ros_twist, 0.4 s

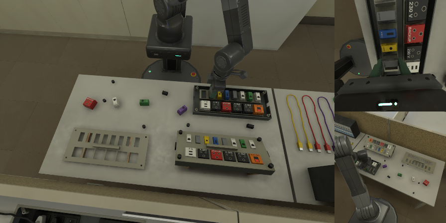R 416 240 771, 0 -1 -100, 100 0 0, 44. Base. Camera 843 76 1430, -41 -6 -91, -10 99 -2

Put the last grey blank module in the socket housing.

twist: {linear: {x: 0.001, y: 0.001, z: -0.025}, angular: {x: 0.00, y: 0.00, z: 0.00}}
gripper: {position: 0.032}
cmd_vel: {linear: {x: 0.000, y: 0.000}, angular: {z: 0.000}}
